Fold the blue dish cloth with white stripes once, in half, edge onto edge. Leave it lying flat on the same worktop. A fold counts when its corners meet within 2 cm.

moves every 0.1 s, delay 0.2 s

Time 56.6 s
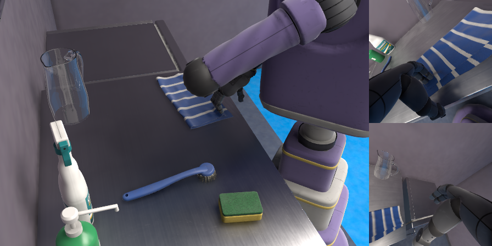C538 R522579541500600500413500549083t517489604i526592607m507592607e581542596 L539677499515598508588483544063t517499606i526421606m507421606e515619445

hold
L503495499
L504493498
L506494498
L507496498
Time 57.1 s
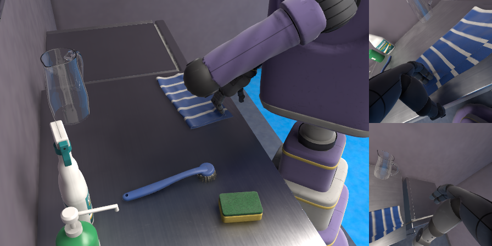C538 R522579541500600500413500549083t517489604i526592607m507592607e581542596 L540676499515599508588483544063t517499606i526421606m507421606e515619445

L505500499
L502504500
L500505499
L499505498
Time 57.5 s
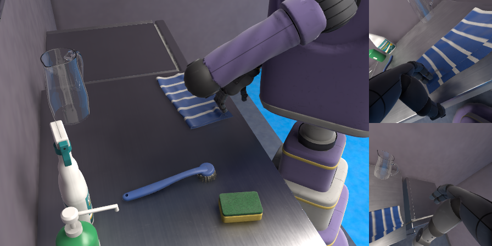C538 R522579541500600500413500549083t517489604i526592607m507592607e581542596 L542676498515599508588483544063t517499606i526421606m507421606e515619445

L499505499
L500504500
L501502500
hold
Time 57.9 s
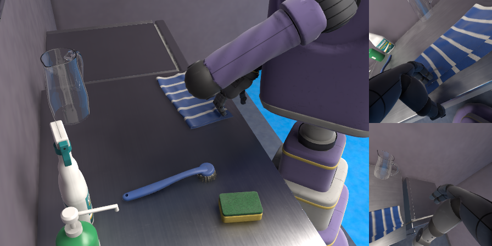C538 R522579541500600500413500549083t517489604i526592607m507592607e581542596 L541678498515598508588483544063t517499606i526421606m507421606e516620444

L501500500
Lm500500501
Li500500501
L501500500
hold
L501500500
L501497500i500499500m500499500e497496501
L501491500
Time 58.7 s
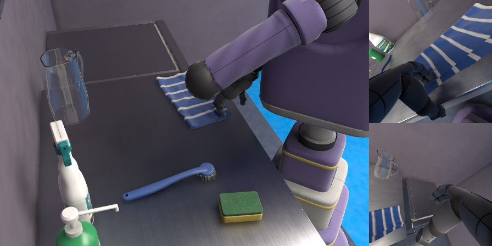C538 R522579541500600500413500549083t517489604i526592607m507592607e581542596 L541679498515599508588483544062t517499606i526422607m507422607e516620444

L500482500
L499475500
L500482500
hold
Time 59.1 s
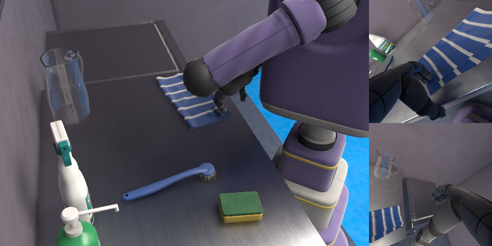C538 R522579541500600500413500549083t517489604i526592607m507592607e581542596 L540672498515599508588483544063t517499606i526421607m507421607e514617444

hold
L501499500
L500499499t500495500i500505500m500505500
L492501495498501504500t500489500i500511500m500511500
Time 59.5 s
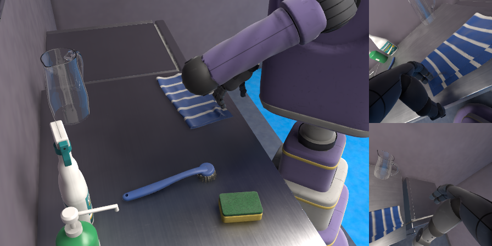C538 R522579541500600500413500549083t517489604i526592607m507592607e581542596 L540671498515599508588483544063t517499606i526421607m507421607e514617444

L483503490496501508500t500489500i500511500m500511500
L479505488496501508500t500489500i500512500m500512500e496491493
L481507489497501507500t500490500i500511500m500511500e497492493
L489509493497501506500t500491500i500506500m500506500e500499498
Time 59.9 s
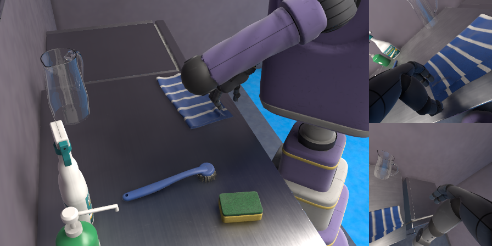C538 R522579541500600500413500549083t517489604i526592607m507592607e581542596 L533672494507600503590492544040t517488606i526432607m507432607e513615441

L496511497498500505500t500498500i500505500m500505500e502504503
L500512499499500503500t500497500
L501511500499500502500t500498499i500504499m500503499
L502509500t501488497i500508497m500505498
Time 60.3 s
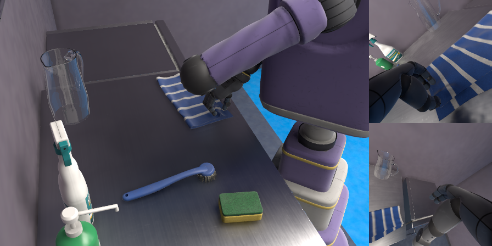C538 R522579541500600500413500549083t517489604i526592607m507592607e581542596 L530678492500600500590500543025t517481606i526440607m507440607e513615441

L501506500t500499500i500499500m500499500
L501503501i500498501m500498501
Lm500496501
Lt500504501m500497501
